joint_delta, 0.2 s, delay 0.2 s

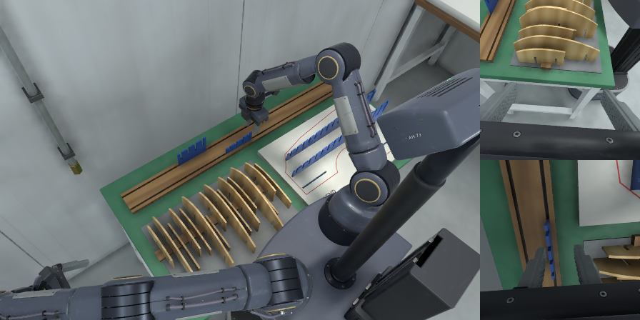R joints -4 48 -8 86 -22 49 110, 538 -219 116, -1 -4 -100, -99 11 0, 36. L joints 55 49 8 48 10 109 -142, 395 511 210, -9 -76 -64, -99 11 0, 110. Torso joints 506. Base. Camera -22 465 1191, 37 -42 -83, -69 -72 5

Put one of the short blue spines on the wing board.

R510592525434502474520500 L500500500501500499499500 T501 B500500500
